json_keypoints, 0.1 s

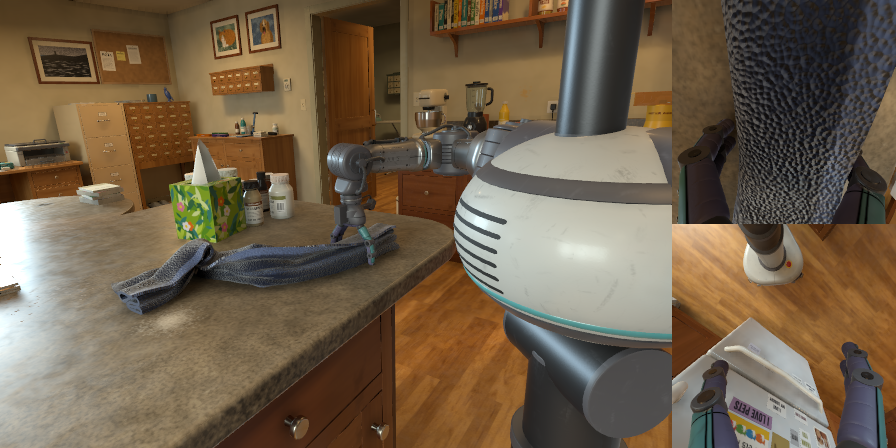R 270 55 1098, 0 0 -100, 0 100 0, 83, tips 0 -50 96, 8 49 97, -8 49 97. L -173 366 929, 0 0 -100, 62 -79 0, 75, tips 0 43 96, 8 -43 97, -8 -43 97. Camera -282 -329 1197, 11 95 -28, 99 -13 -5
{"right": {"points": [269.8, 55.0, 1218.4, 269.9, 3.5, 1098.4, 269.8, 106.7, 1098.4], "thumb": [0.0, -49.8, 96.1], "index": [7.6, 49.0, 96.9], "middle": [-7.6, 49.0, 96.9]}, "left": {"points": [-173.0, 366.1, 1048.6, -143.7, 328.9, 928.5, -202.1, 403.8, 928.6], "thumb": [0.0, 43.4, 95.9], "index": [7.6, -43.0, 96.7], "middle": [-7.6, -42.9, 96.8]}}

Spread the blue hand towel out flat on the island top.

{"right": {"points": [269.6, 54.8, 1218.5, 269.8, 3.3, 1098.5, 269.7, 106.5, 1098.5]}, "left": {"points": [-173.0, 366.1, 1048.7, -146.7, 332.7, 928.7, -199.2, 399.9, 928.8], "thumb": [0.0, 39.1, 95.9], "index": [7.6, -36.9, 96.7], "middle": [-7.6, -36.8, 96.8]}}
